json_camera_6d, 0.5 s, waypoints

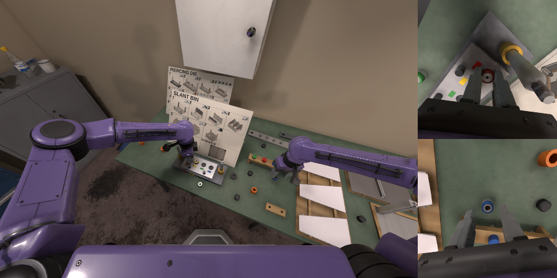R 324 164 651, 0 62 79, -100 -3 3, 44. L -99 98 718, 0 62 78, -13 -78 62, 22. Base. Head 0 52. Camera 672, 0 -62 -79
{"right": {"position": [0.324, 0.164, 0.651], "rotation": [-0.043, 0.788, -0.614, -0.999, -0.034, 0.027], "gripper": 0.044}, "left": {"position": [-0.099, 0.098, 0.718], "rotation": [-0.991, 0.103, -0.084, -0.133, -0.777, 0.615], "gripper": 0.022}, "base": [0.000, 0.000, 0.000], "head": [0.001, 0.906]}

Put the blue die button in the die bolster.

{"right": {"position": [0.324, 0.163, 0.652], "rotation": [-0.044, 0.788, -0.614, -0.999, -0.035, 0.026], "gripper": 0.044}, "left": {"position": [-0.098, 0.098, 0.718], "rotation": [-0.991, 0.103, -0.084, -0.133, -0.777, 0.615], "gripper": 0.037}, "base": [0.000, 0.000, 0.000], "head": [0.002, 0.906]}
